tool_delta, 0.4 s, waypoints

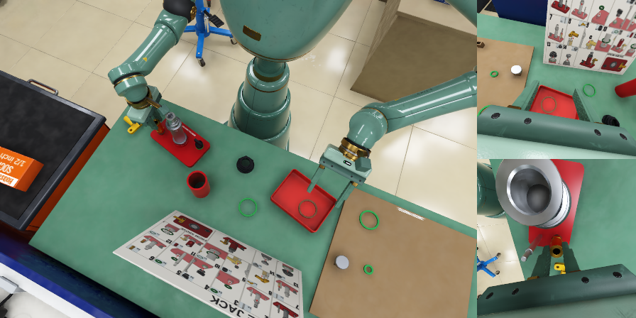R -260 764 430, 6 100 -2, -30 0 -95, 23. L 226 674 169, -38 67 -64, -86 0 51, 67. Base. Camera 853, 1 93 37, 100 -1 0

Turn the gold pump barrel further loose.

R499501499499500500515 L500500500
